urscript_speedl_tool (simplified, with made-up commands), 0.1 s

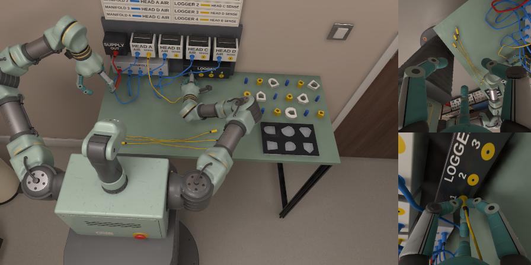R 13 1105 995, 1 20 98, -9 97 -20, 6, tips 0 -12 146, 9 6 147, -9 5 146. L -304 865 732, 18 98 0, 3 0 100, 74, tips 0 44 147, 39 -22 147, -39 -23 146. Base. Camera 2035, 4 85 53, 100 -5 0

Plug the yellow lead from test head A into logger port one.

right: speedl(in_tool([-0.002, -0.005, 0.028, 0.00, 0.00, 0.00]), a=5)
right: rq_move(244)
right: set_thumb([0.000, 0.000, 0.000])
right: set_index([0.000, 0.000, 0.000])
right: set_middle([0.000, 0.000, 0.000])
left: speedl(in_tool([0.000, 0.000, 0.000, 0.00, 0.00, 0.00]), a=5)
left: rq_move(122)
left: set_thumb([0.000, 0.000, 0.000])
left: set_index([0.000, 0.000, 0.000])
left: set_middle([0.000, 0.000, 0.000])
set_base([0.000, 0.000, 0.00])
